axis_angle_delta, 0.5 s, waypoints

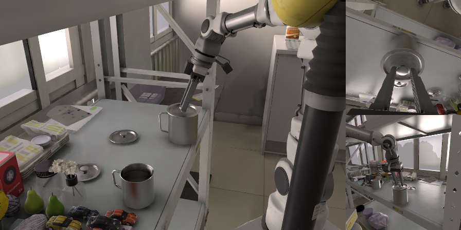R 413 76 122, 17 30 -94, -87 50 0, 30. Camera -330 539 485, 79 -45 -41, -49 -87 0

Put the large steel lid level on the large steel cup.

position: -0.4 1.4 2.0; rotation: 0.59 -0.76 0.29 0.2; gripper: 3.9
